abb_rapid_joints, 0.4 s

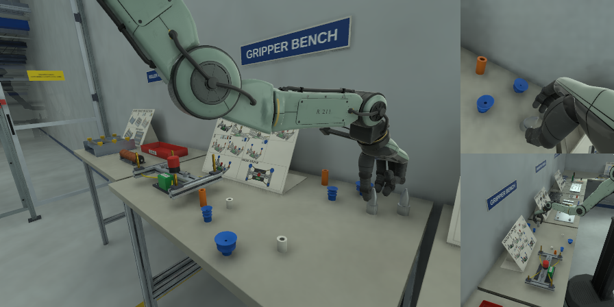R joints 52 26 60 7 -49 -11, 518 -504 913, 0 0 -100, 72 -69 0, 47, tips 20 23 149, 30 89 150, 8 89 150, -13 49 79. Torso joints 841. Base. Camera -126 -319 1193, 92 31 -26, 30 -95 -7
MoveAbsJ [52.3,26.0,59.8,6.7,-49.5,-11.2], vmax, fine, tool0;
g_MoveTo 46.6;
Set_thumb [19.7,23.2,148.6];
Set_index [30.5,88.9,149.7];
Set_middle [7.8,88.8,149.8];
Set_ring [-13.3,48.6,79.4];
Set_torso [840.5];
Set_base [0.0,0.0,0.0];

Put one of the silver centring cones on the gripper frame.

MoveAbsJ [52.2,27.3,51.6,7.5,-42.3,-12.2], vmax, fine, tool0;
g_MoveTo 45.3;
Set_thumb [19.3,23.1,148.4];
Set_index [30.5,89.1,150.0];
Set_middle [7.8,88.0,149.6];
Set_ring [-13.3,48.6,80.2];
